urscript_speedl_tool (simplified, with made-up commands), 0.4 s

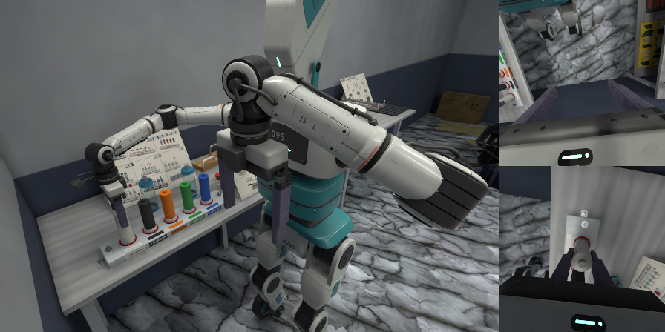R -459 592 710, 0 100 1, -66 -1 75, 41. L -3 330 398, 0 100 0, 67 0 -74, 128. Base. Camera 1516, -1 48 88, 100 2 0

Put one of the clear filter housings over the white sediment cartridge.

right: speedl(in_tool([-0.002, 0.001, 0.001, 0.00, 0.00, 0.00]), a=5)
right: rq_move(104)
left: speedl(in_tool([0.000, 0.000, 0.000, 0.00, 0.00, 0.00]), a=5)
left: rq_move(0)
set_base([0.000, 0.000, 0.000])
